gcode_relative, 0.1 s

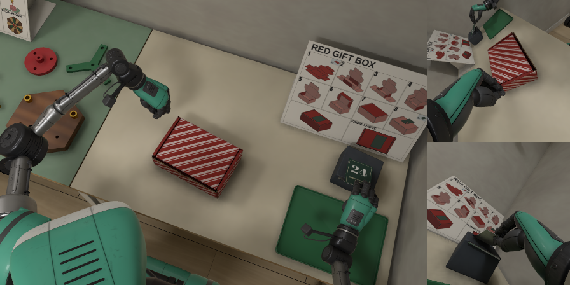R 569 -515 121, 86 -11 -49, 49 -5 87, 0, tips 15 42 124, 21 51 126, 4 53 125, -12 45 121, -27 49 110. L 569 118 141, 0 8 -100, -1 100 8, 0, tips 14 -53 121, 22 -49 124, 4 -52 125, -13 -51 122, -28 -53 109. Base. Camera 91 -219 1226, 38 12 -92, 34 -94 2

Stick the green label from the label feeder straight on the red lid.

T1 G91 G1 X-1.2 Y-0.1 Z11.5
T1 M100 (thumb) 0.5 -1.3 0.6
